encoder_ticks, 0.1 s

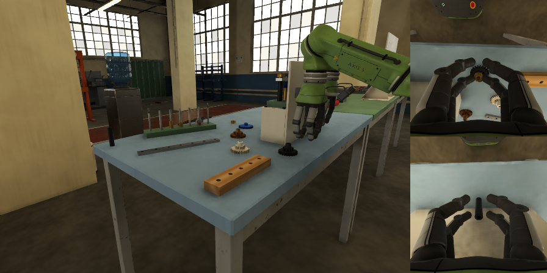R joints -25 -20 46 88 125 138 63, 416 -52 934, 10 0 -99, 2 100 0, 29, tips 18 -22 147, 18 23 147, -18 23 147, -18 -23 146. L joints -3 -27 39 104 119 149 31, 377 182 934, 5 0 -100, 1 100 0, 12, tips 18 14 147, 18 -14 147, -18 -14 146, -18 15 146. Torso joints 806. Base. Camera 141 862 1118, 67 -69 -27, -72 -69 -3
1760,1818,2567,3045,3469,3616,2763,29,18,-22,147,18,23,147,-18,23,147,-18,-23,146,2012,1745,2487,3231,3399,3746,2403,12,18,14,147,18,-14,147,-18,-14,146,-18,15,146,806,0,0,2048

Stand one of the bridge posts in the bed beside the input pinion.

1765,1829,2557,3037,3475,3604,2766,29,18,-23,147,18,22,147,-18,22,147,-18,-23,147,2012,1744,2486,3231,3399,3745,2404,12,18,14,147,18,-14,147,-18,-8,144,-18,6,143,807,0,0,2048
